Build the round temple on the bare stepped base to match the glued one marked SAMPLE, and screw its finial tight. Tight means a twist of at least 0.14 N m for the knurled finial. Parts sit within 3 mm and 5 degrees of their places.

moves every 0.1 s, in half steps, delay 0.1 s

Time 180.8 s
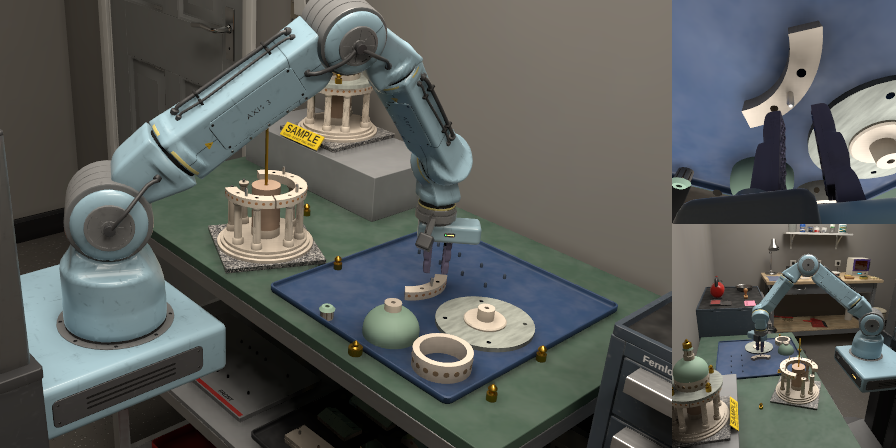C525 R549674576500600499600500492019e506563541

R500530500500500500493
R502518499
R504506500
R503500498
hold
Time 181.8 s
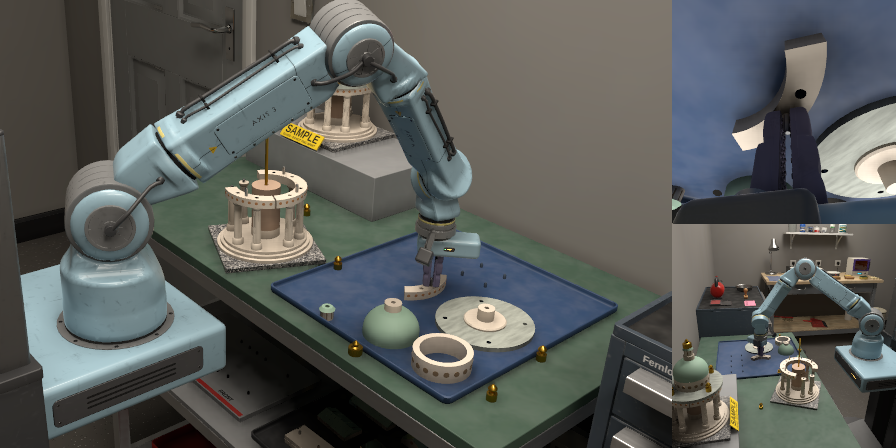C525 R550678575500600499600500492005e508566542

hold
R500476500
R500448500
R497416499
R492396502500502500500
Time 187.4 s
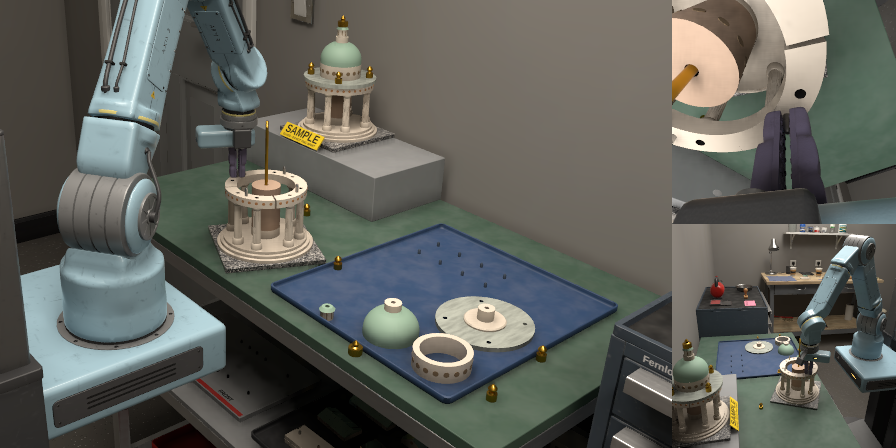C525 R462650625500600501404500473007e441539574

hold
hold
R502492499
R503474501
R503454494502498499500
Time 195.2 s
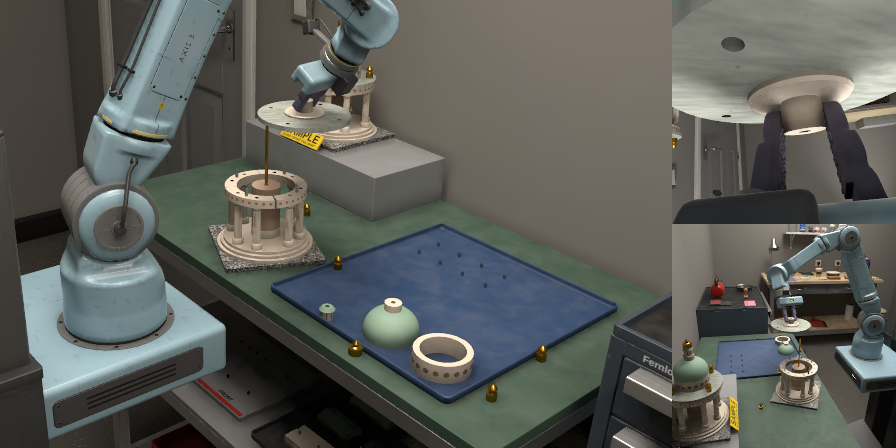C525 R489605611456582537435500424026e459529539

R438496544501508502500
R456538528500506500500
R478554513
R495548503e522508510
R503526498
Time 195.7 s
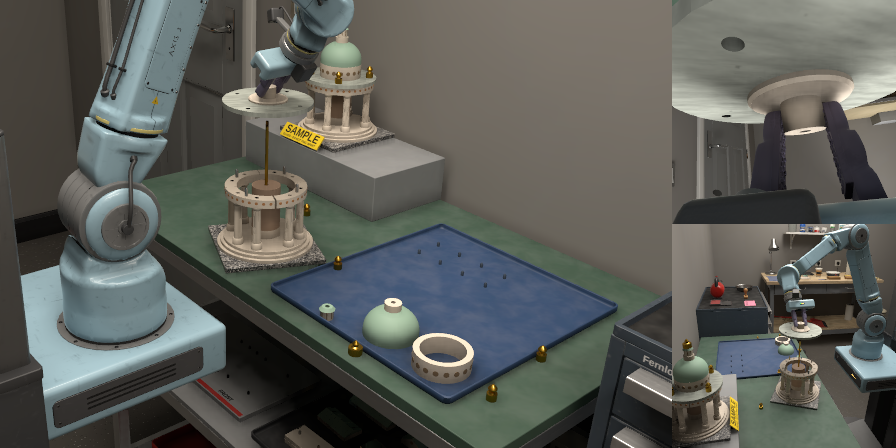C525 R477610620458581540431500428026e457529542

hold
hold
hold
hold
R502504499
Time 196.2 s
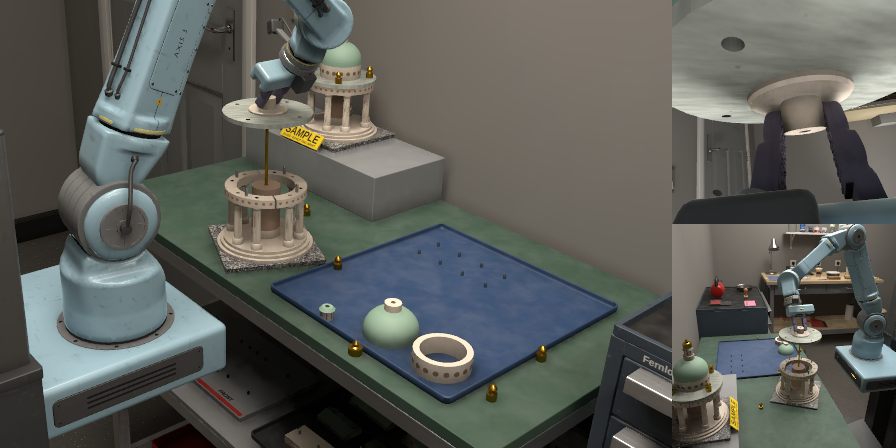C525 R477612620458581540431500428026e458529542

R502510499501500502500
R501512497
R499510498
R497508499
R499510498
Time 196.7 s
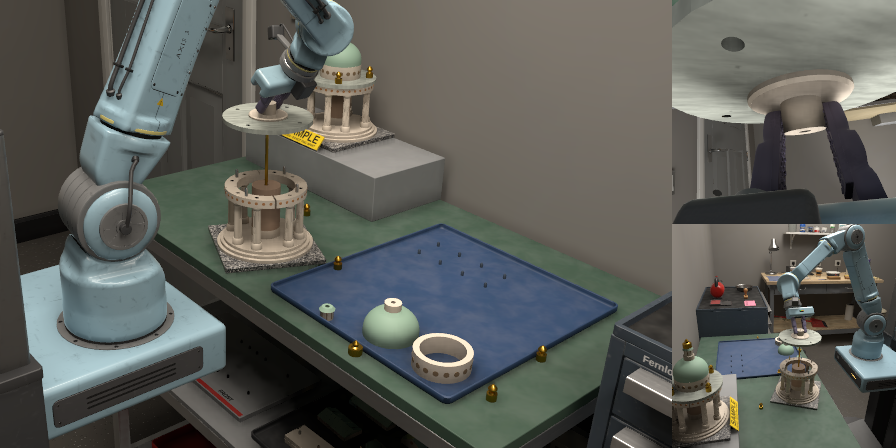C525 R477615620458581541431500428026e459530542

R499510498
R500510500
R500510500
R500510500
R500508500
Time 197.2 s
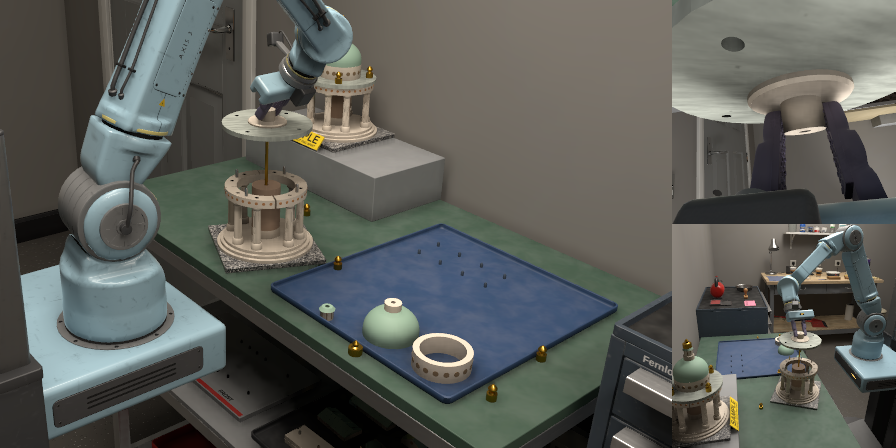C525 R477617620458581541431500428026e461530543

R500510500
R500500500
hold
hold
hold
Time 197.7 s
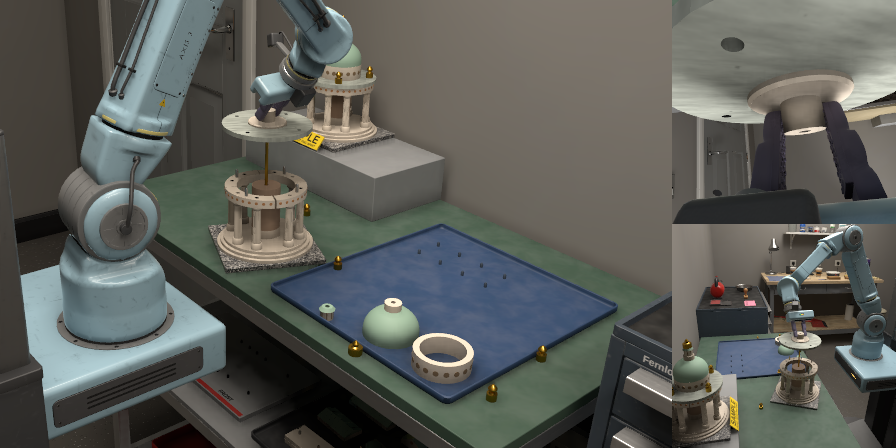C525 R477617620458581541431500428026e461530543

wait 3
R500498500
R500496500
R501496502500502500500
hold
R500502500
R500506500
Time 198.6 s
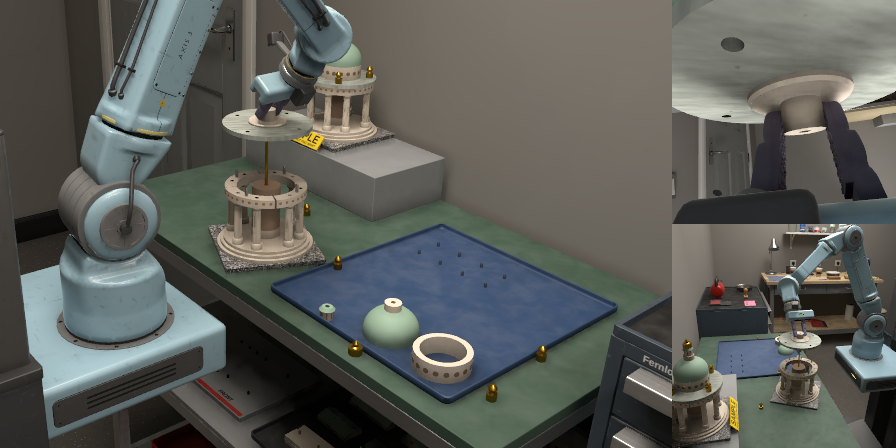C525 R477618620458581541430500428026e460530543

R500508500
R500506500
R500502500
hold
hold
R500516500
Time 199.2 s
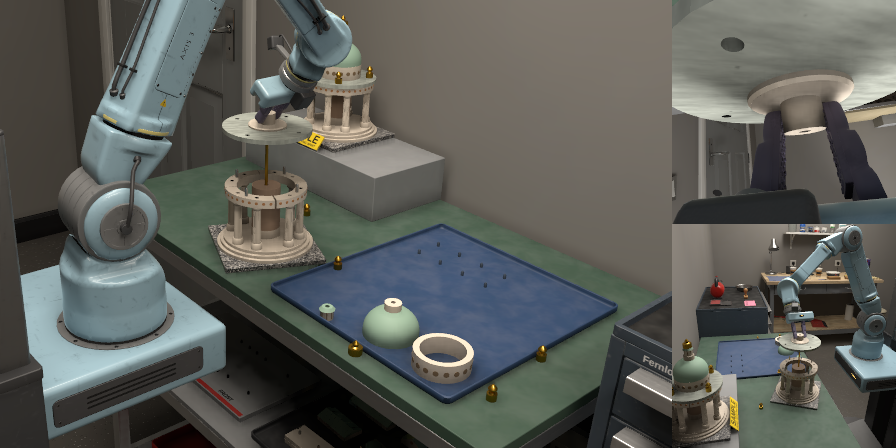C525 R477619620458581541430500428026e461531544

R499536498
R501550497
R500552496
R501558497
R502558499
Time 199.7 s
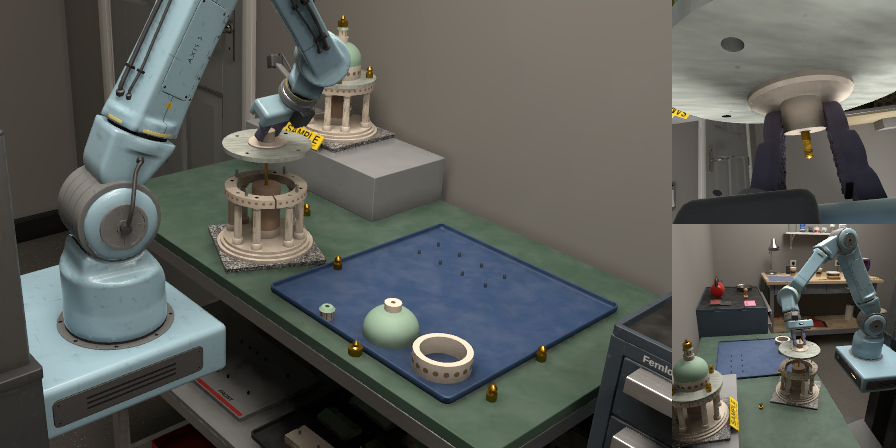C525 R477630620458581541430500428026e468535548

R502548499
R501538502
R501520502
hold
R502498499
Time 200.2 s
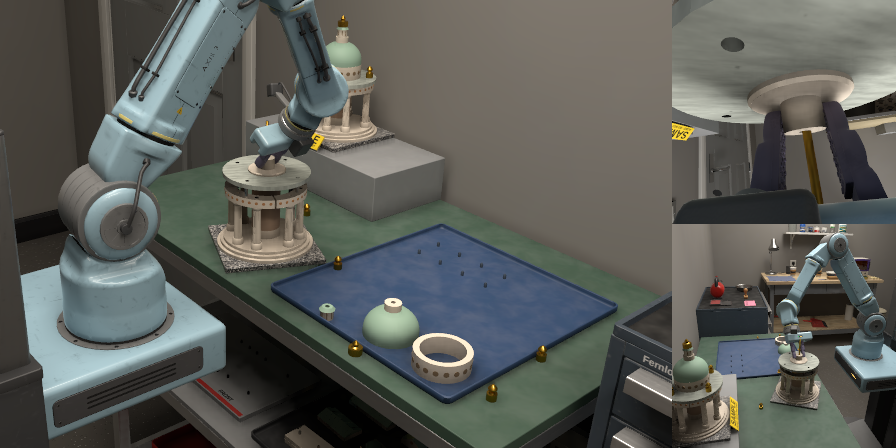C525 R477641620458581541430500428026e473538551

hold
hold
R499504498
R499508498500498500500
R499510498
R500508500
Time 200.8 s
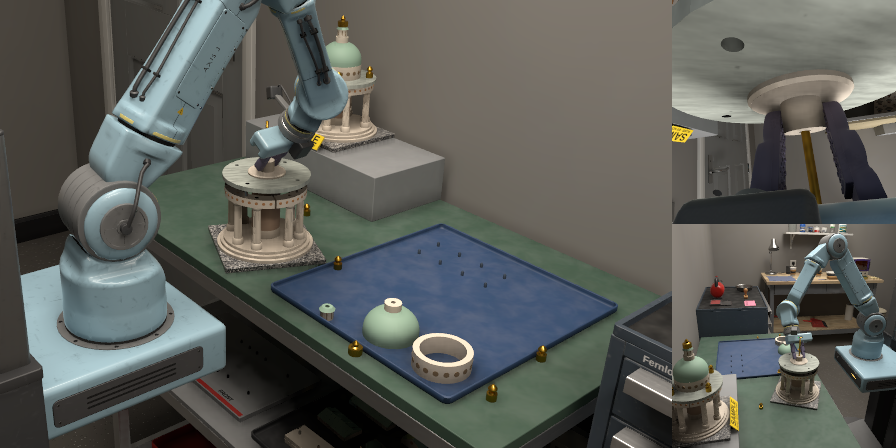C525 R477642620458581540431500428026e474539552

R500508500
R500510500
R500510500
R500508500
R500508500
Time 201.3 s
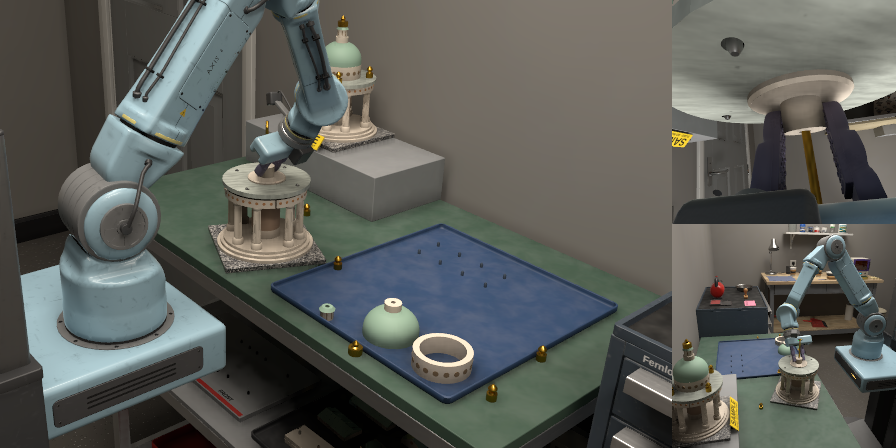C525 R477645620458581540431500428026e475541553

R500508500
hold
hold
R500498500
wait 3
R500500500500500500515
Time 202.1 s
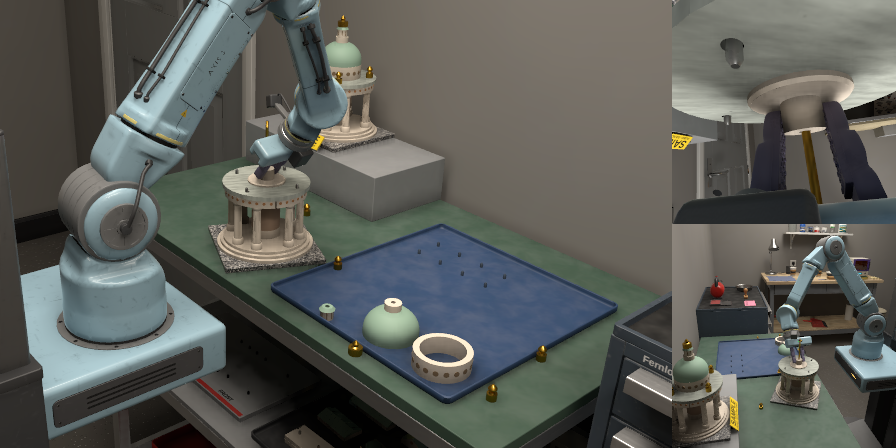C525 R477646620458581540431500428026e476541553

R500500500500500500510
hold
hold
R500494500
R504478502
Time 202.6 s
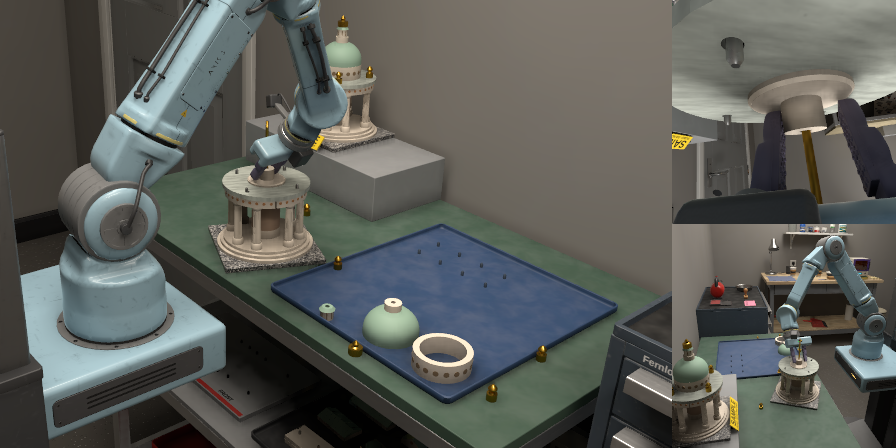C525 R477646620458581540431500428037e476541553

R510456501
R518428494499500498500
R535426481494498494503
R568464465487496487503
R588510472482494481496
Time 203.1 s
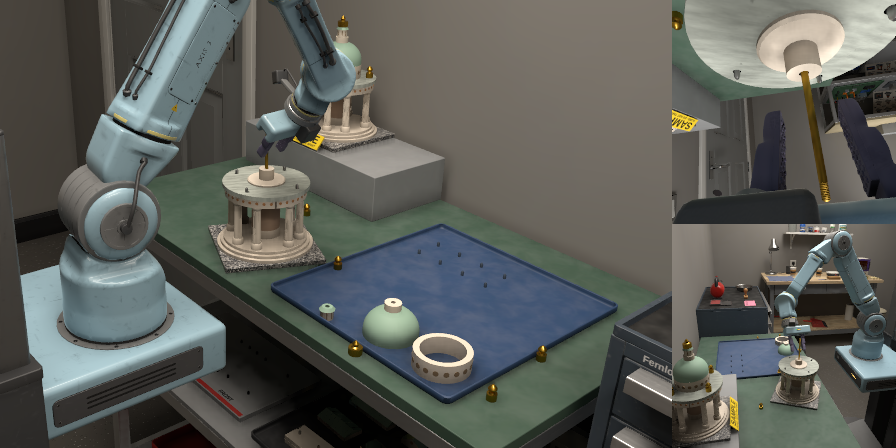C525 R486631616461585536432500427040e468535548

R583536507478492474500
R562544550476490470493
R525542585479492475500
R500538602482492478500
R489536607484492477500
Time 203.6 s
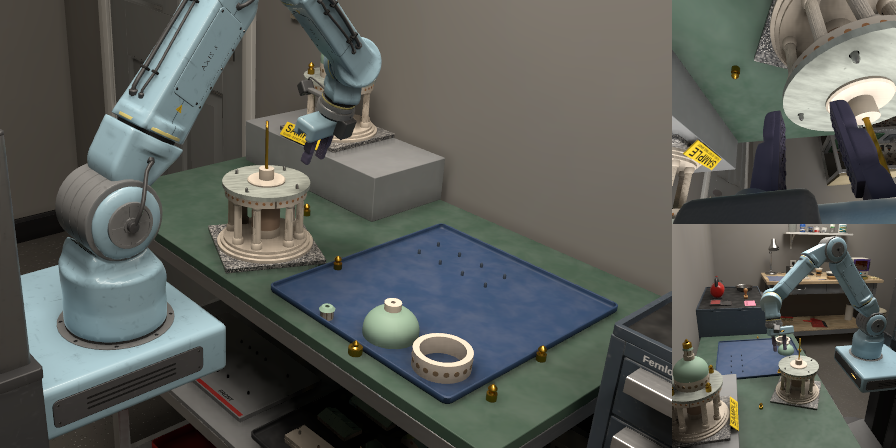C525 R499640627478596517437499422031e471545567

R490538608484494477497
R489542611485494479507
R492552600488494479500
R494568576491496484500
R495582551494496490500
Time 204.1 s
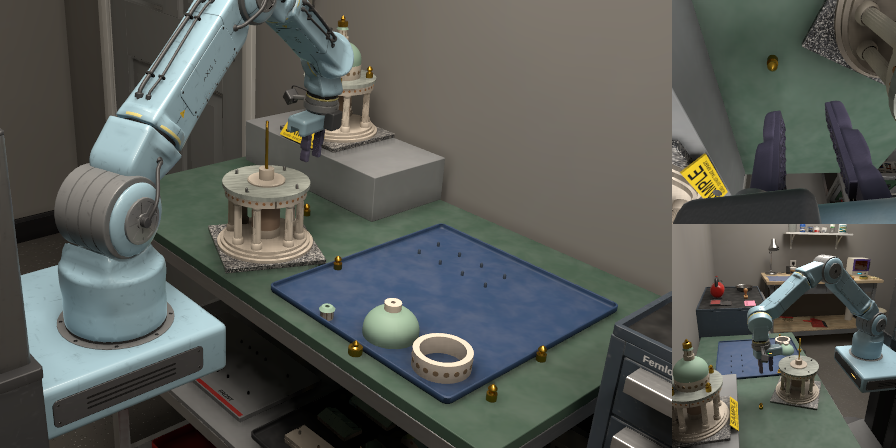C525 R497653656496600502442499418028e465563592

R500590528499498494500
R500582512
R499566503
R498542501500500500500
R500520500
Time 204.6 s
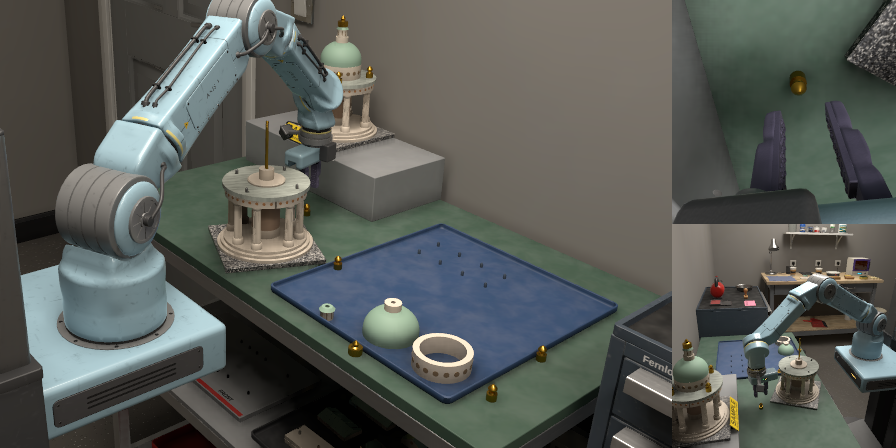C525 R497671659499600501443500418028e466575599

R500506500
hold
hold
R497522502
R494544501
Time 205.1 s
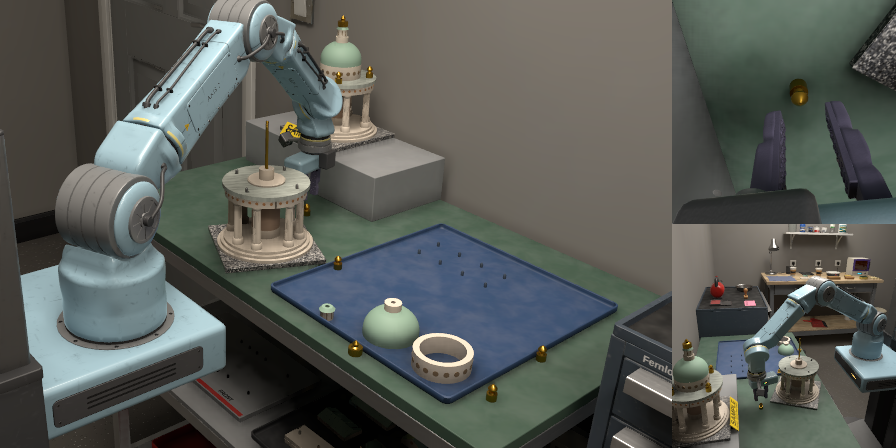C525 R497674659499600501443500418028e466577600

R495554503e509530511
R497546499500500500493e511528510
R498526497e506514506
R495508496
hold
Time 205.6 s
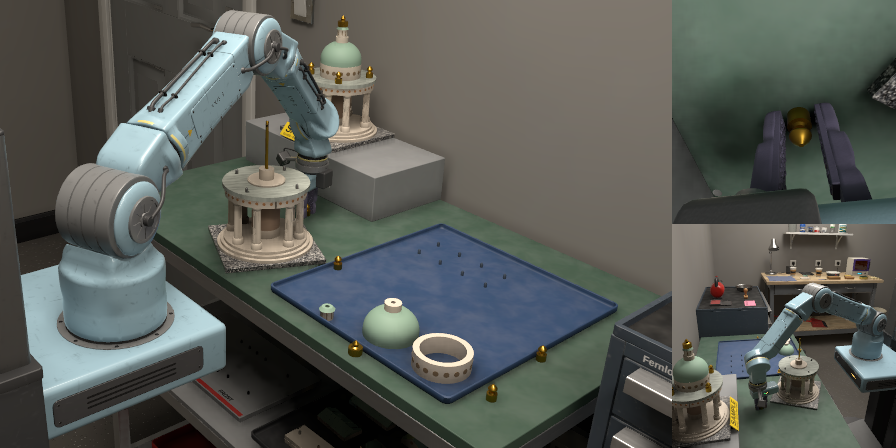C525 R496683659499600501443500418021e467581602

R499502498
hold
R500500500500500500479
hold
hold
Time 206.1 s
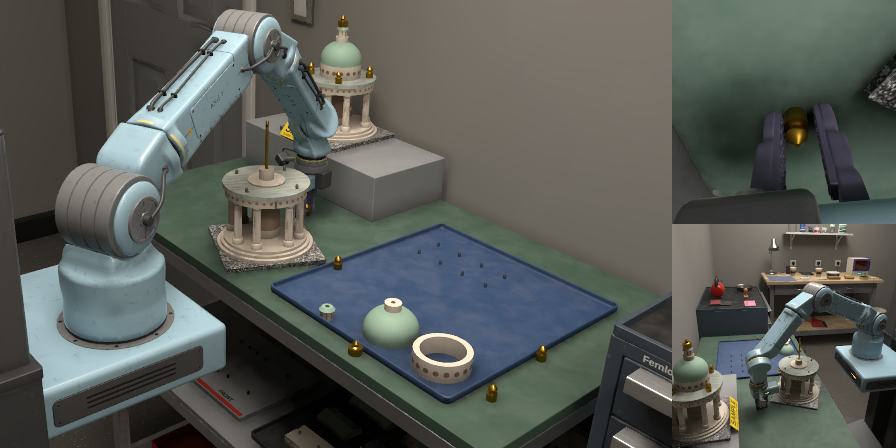C525 R496684659499600501443500418016e467581602

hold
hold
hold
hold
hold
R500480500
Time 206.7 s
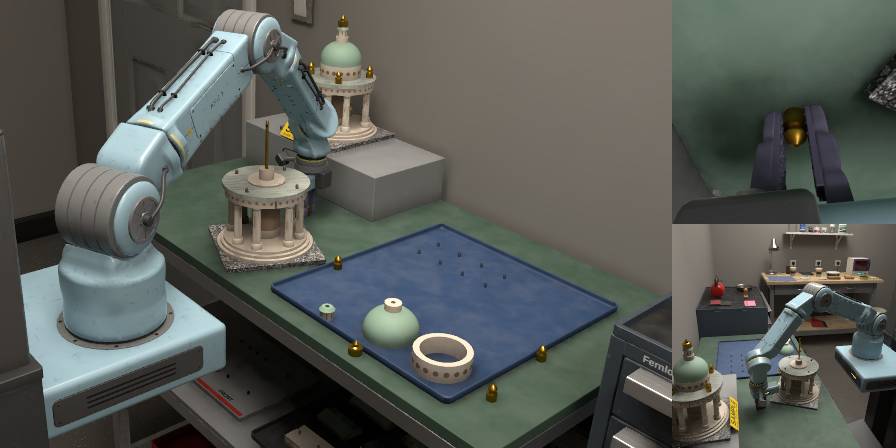C525 R496684659499600501443500418015e467581602

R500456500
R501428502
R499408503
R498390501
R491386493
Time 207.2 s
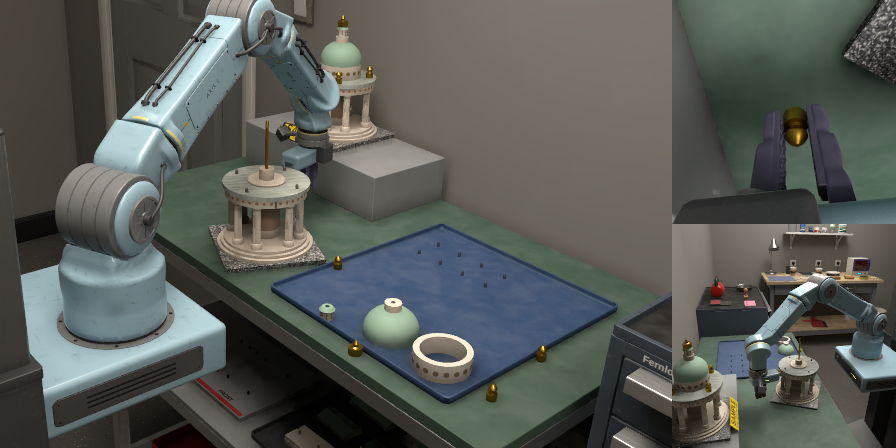C525 R496663659499600501443500418016e464570597

R471400475
R448412452
R429436430
R423462420
R418478416
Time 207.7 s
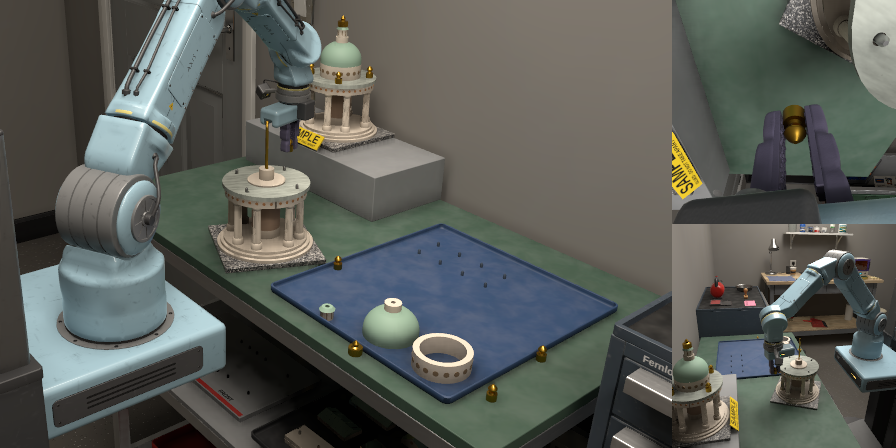C525 R481643646499600501443501418015e452548583

R422484418e461442437
R428490424
R434496432
R456512456
R480528477
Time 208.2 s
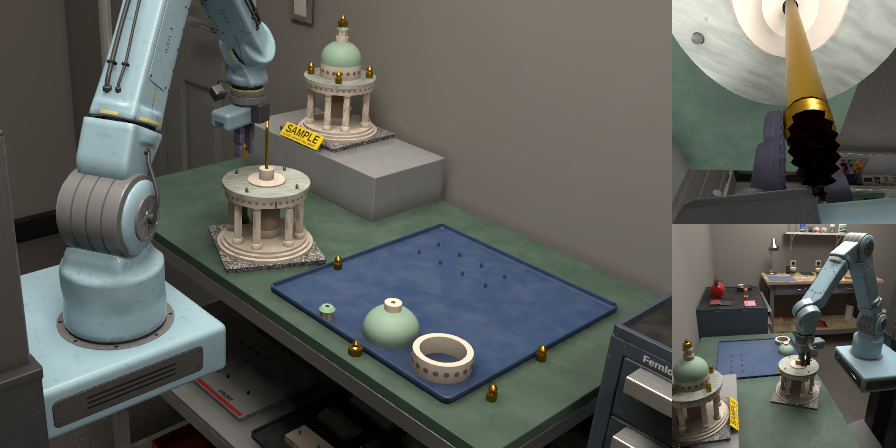C525 R463641628500600501443501418015e443536569

R496524493
R499508498
hold
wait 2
R499502498
R499506498
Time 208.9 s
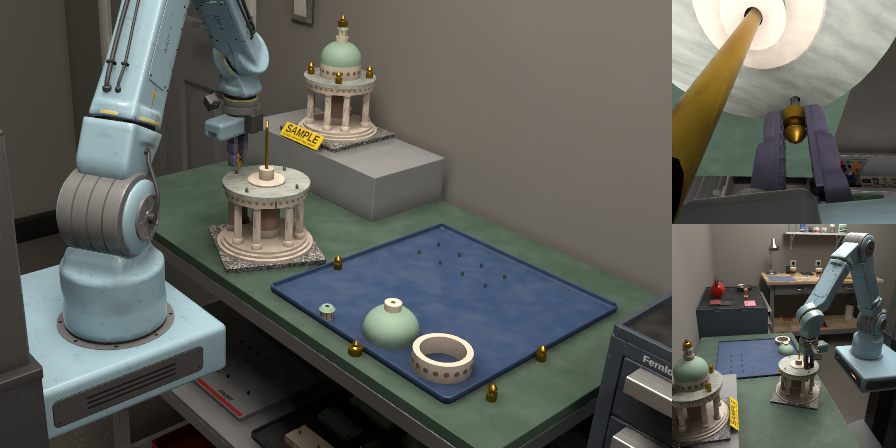C525 R462644627499600501443500418015e443537570

R499510498
R500512500
R500512500
R500512500
R500512500
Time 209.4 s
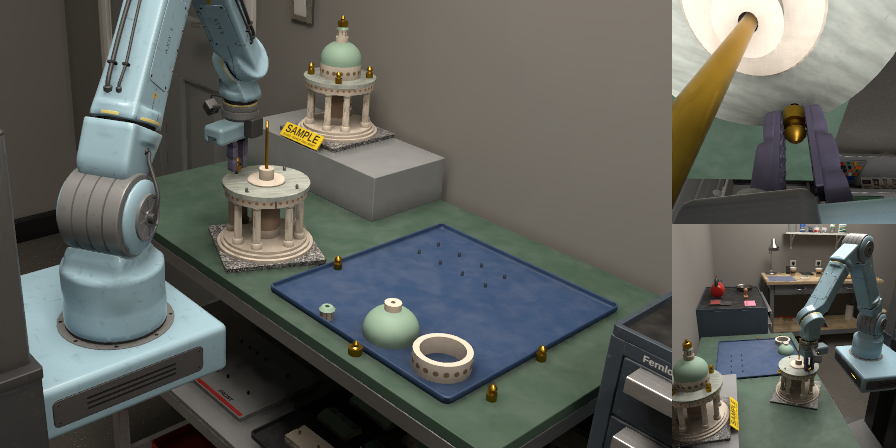C525 R462647626499600501443500418015e443538572

R500512500
hold
R500500500
hold
hold
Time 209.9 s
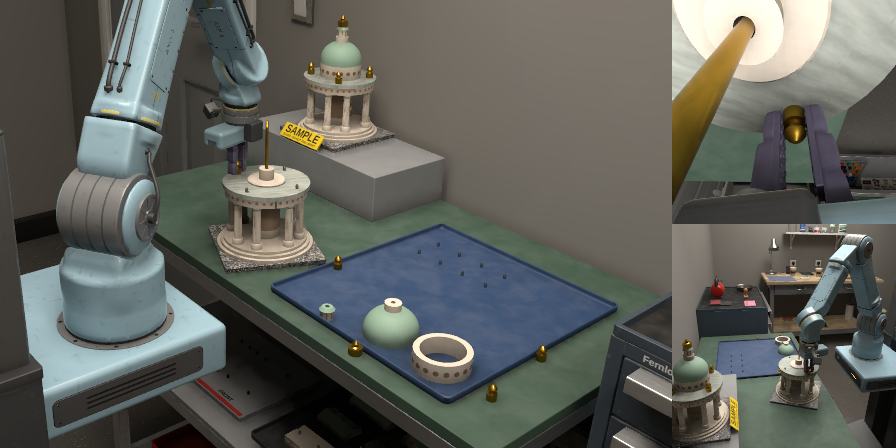C525 R462648626499600501443500418015e443539573

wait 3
R500500500500500500514
R500500500499500498510
hold
R500500500500500500500
R502492499
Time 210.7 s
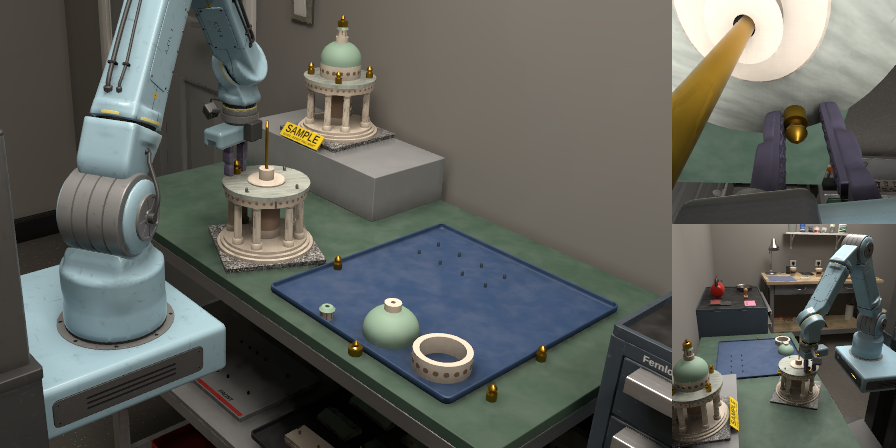C525 R462648626500600500443500418025e443539573

R504474502
R504448500
R501422486
R491420461
R476462424
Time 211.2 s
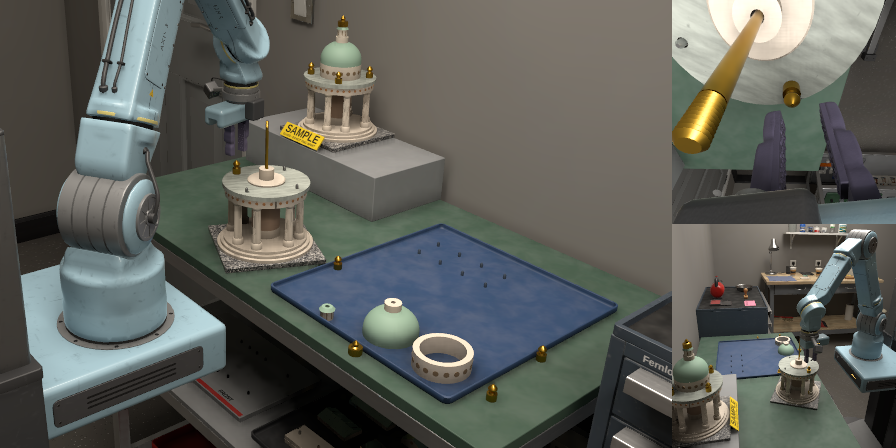C525 R462633623500600501443500418025e440532562

R474508397
R490524381
R519526387
R553526397
R577528410
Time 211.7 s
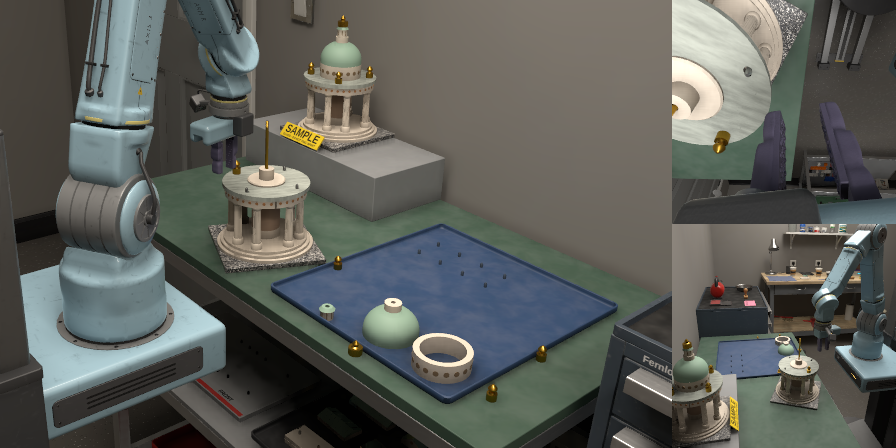C525 R463638594500600501443501418025e439526545

R589530419
R593530422
R593528422
R591526421500500500504
R594524419
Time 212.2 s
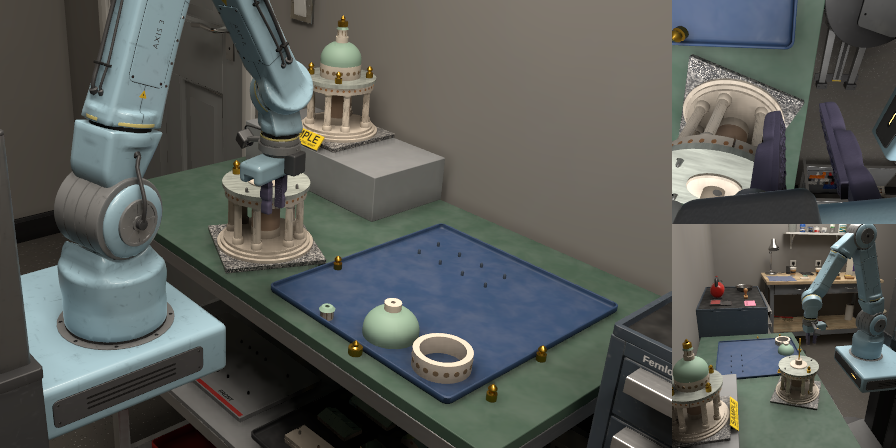C525 R487646571499600501443500418026e451527543

R598524419
R598526422499500498497
R594526424
R591526426
R591524426
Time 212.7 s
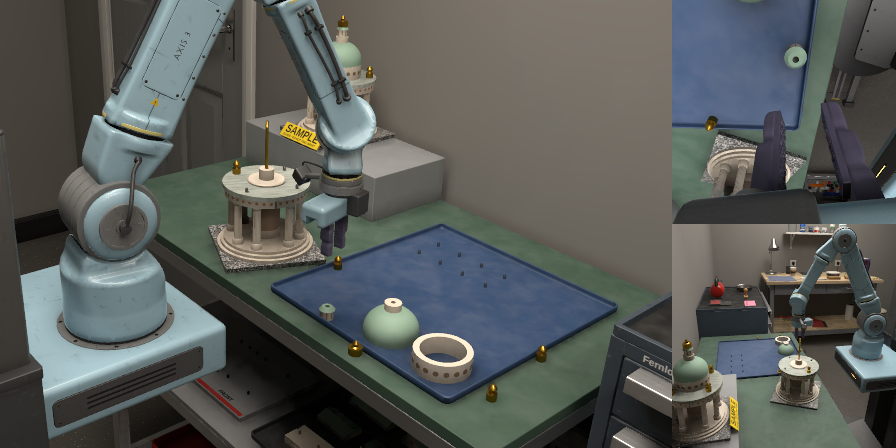C525 R513653549499600501443500418026e470533539

R593522425
R593522422
R592524423500500500504
R590524424e567540456
R593526425e566546454
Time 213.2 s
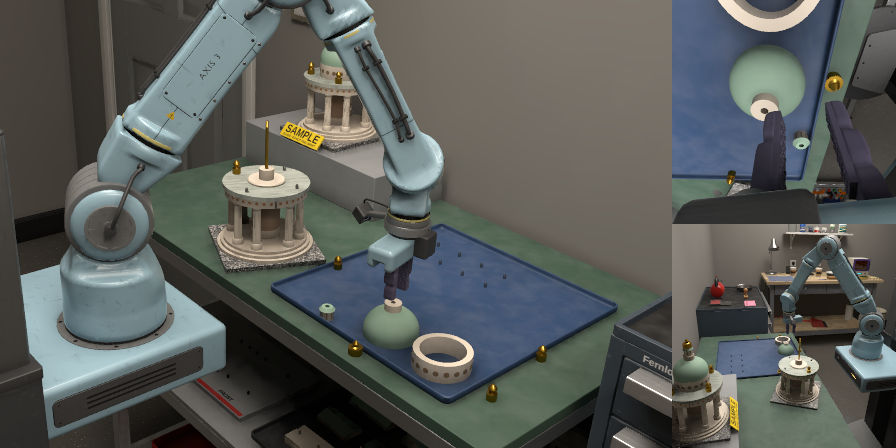C525 R537659528499600501443500418030e488543529

R597526424e565550457
R597526424e565554457
R593528422e562560456
R581532429e555560459
R564536446499500498503e545556466
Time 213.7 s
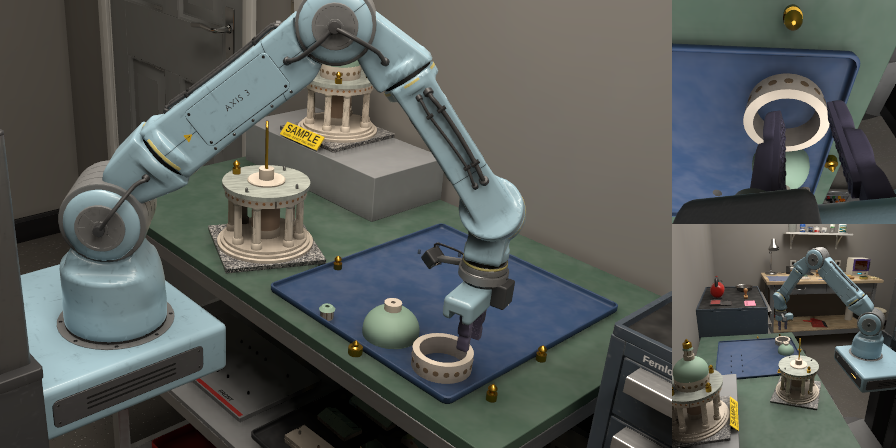C525 R563668505499600501443500418030e505558517

R537538469
R516532488
R504514500500502500494
hold
R498500501500500500500
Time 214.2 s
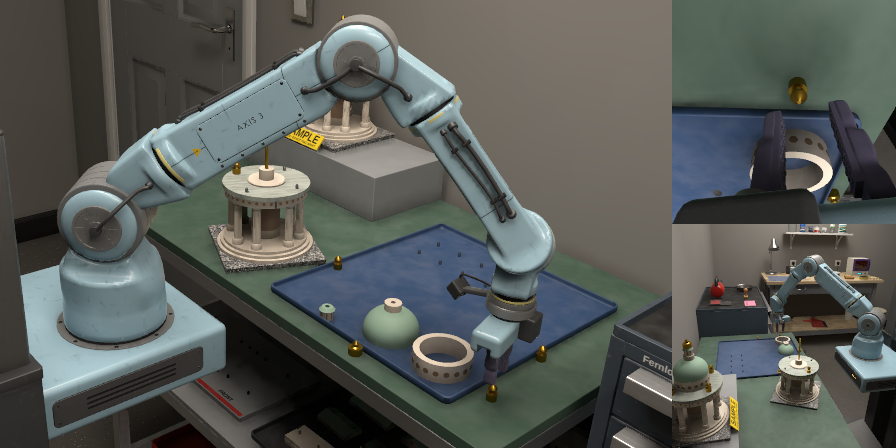C525 R567673503499600501443500418027e510565514

R498500501
hold
hold
R500520500
R501540497
R501548497
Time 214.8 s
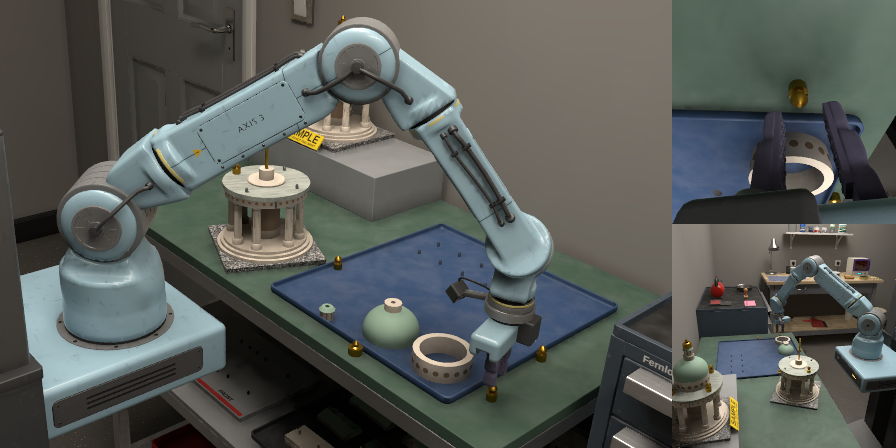C525 R567677502499600501443500418027e512567513

R498540497500500500494
R495524496
R495508496
hold
hold
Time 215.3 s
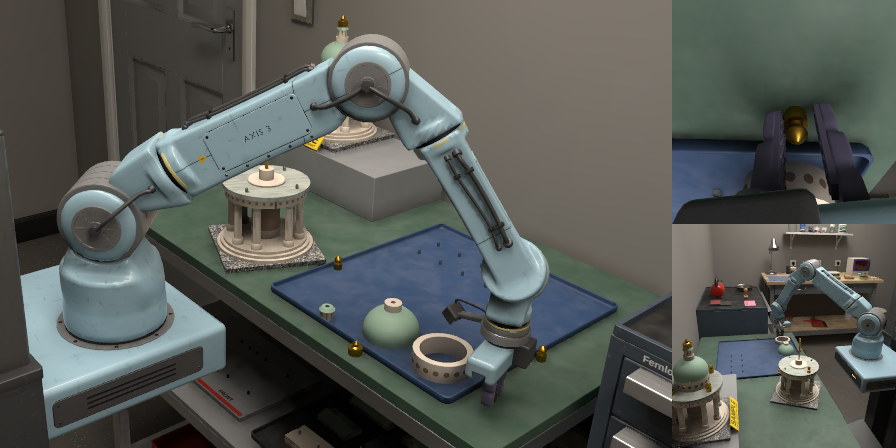C525 R566683502499600501443500418021e514570512

R500500500500500500479
hold
hold
hold
hold
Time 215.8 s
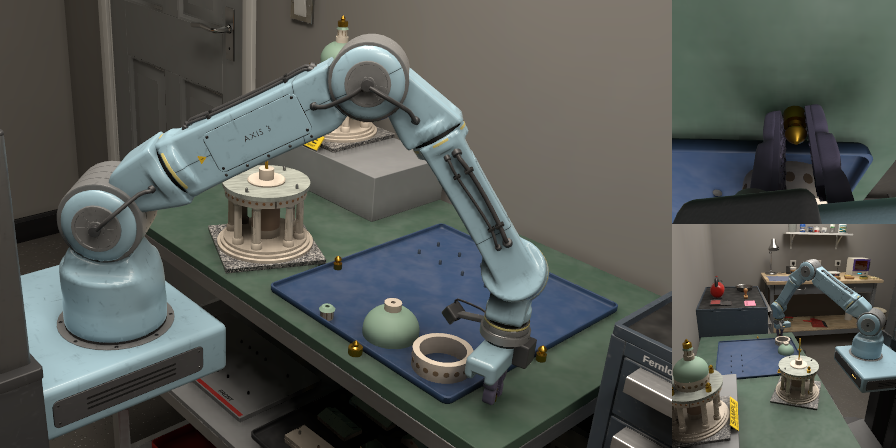C525 R566683502499600501443500418015e514570512

hold
R498476501
R494452506
R476430523
R459428545
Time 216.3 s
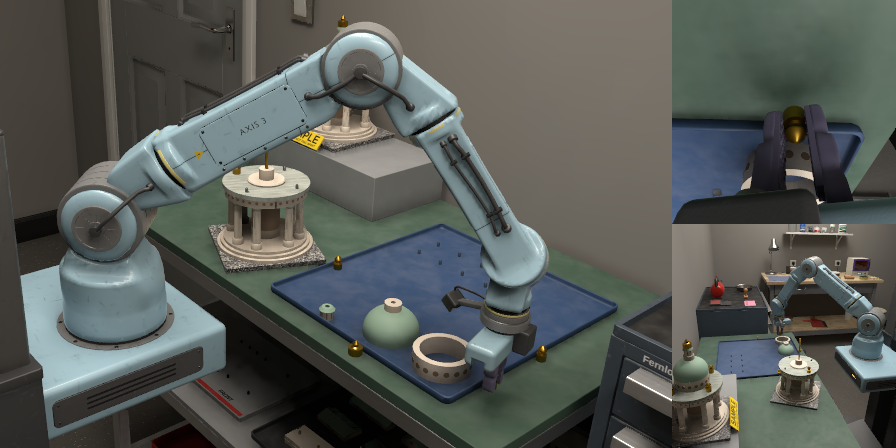C525 R564674504499600501443500418015e509563514

R438442564
R423462578
R417472584
R416474586
R414476590
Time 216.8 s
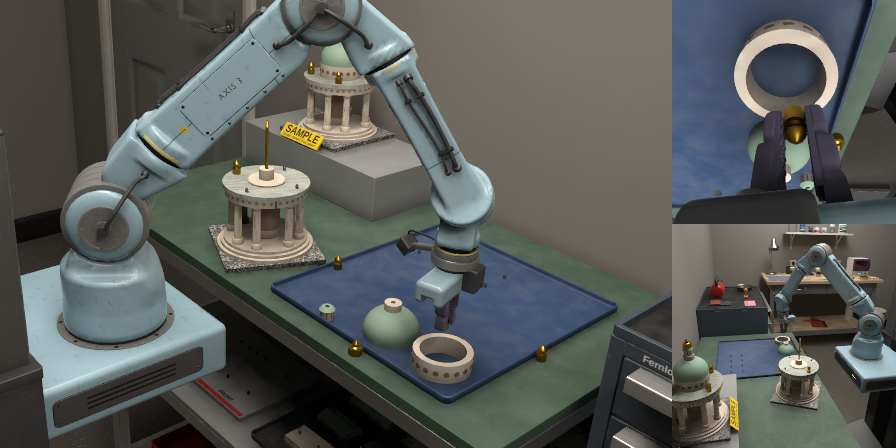C525 R542662527499600501443500418015e494547527

R414478590
R415476587
R415474585
R418472581
R417468584
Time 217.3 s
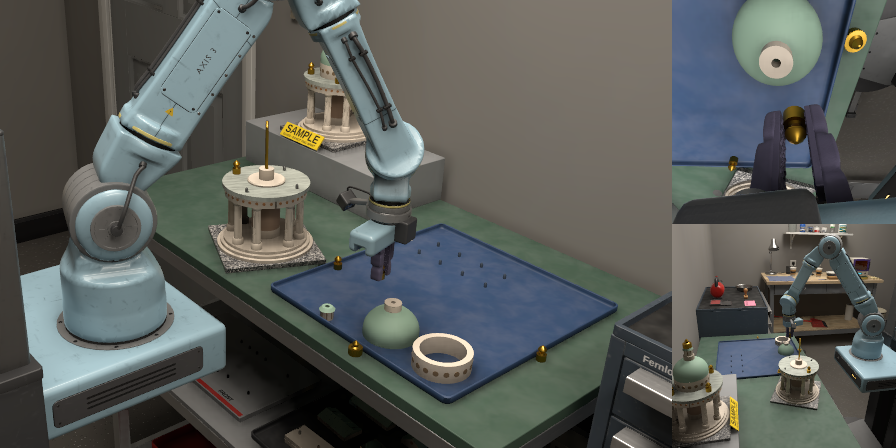C525 R522656549499600500443500418015e477537540

R417470584
R414474586
R411474589
R411474589
R410474592
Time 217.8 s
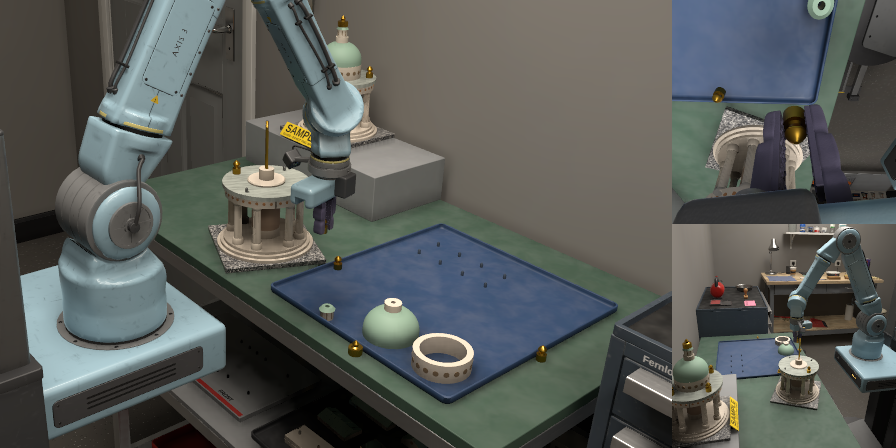C525 R499648573499600500443500418015e458531548

R408474592
R412474587
R415472587
R419476583
R429486572
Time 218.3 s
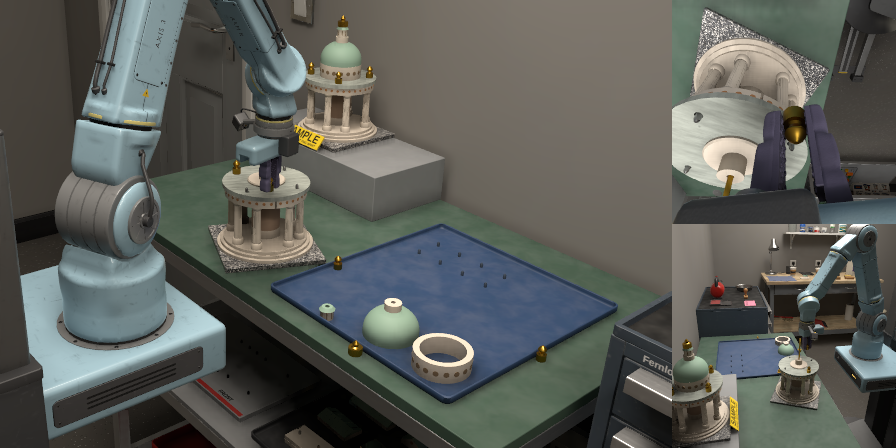C525 R475641597499600500443500418015e443529553

R453506551e493506523
R478524525
R494520510
hold
R500500500
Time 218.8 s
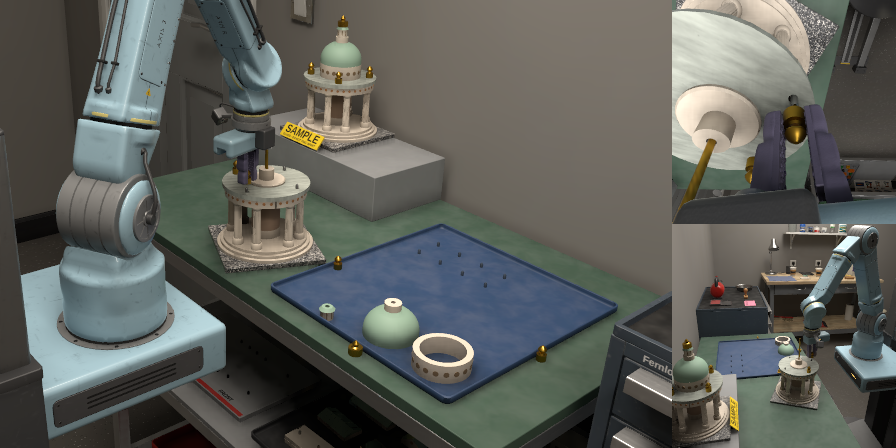C525 R469644604499600501443500418015e443531558

hold
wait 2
R500502500
R500506500
R499508498
R501510497
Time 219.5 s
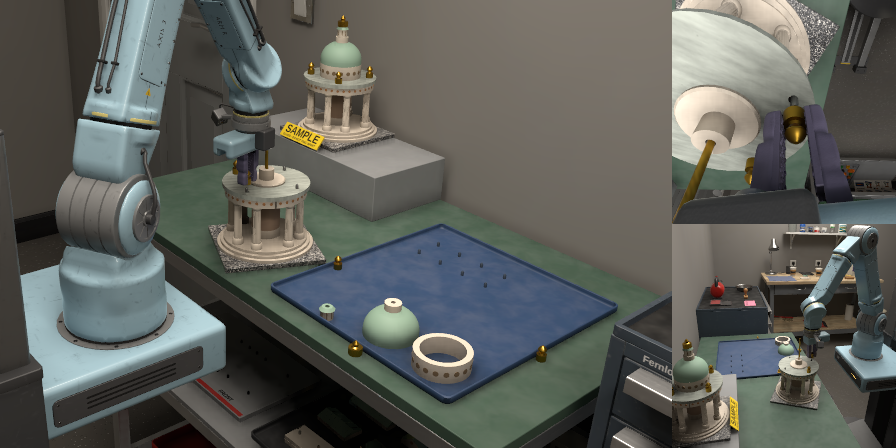C525 R469645604499600501443500418015e443531559

R500510500
R498510501499500498500
R498510501
R500510500
R502508499
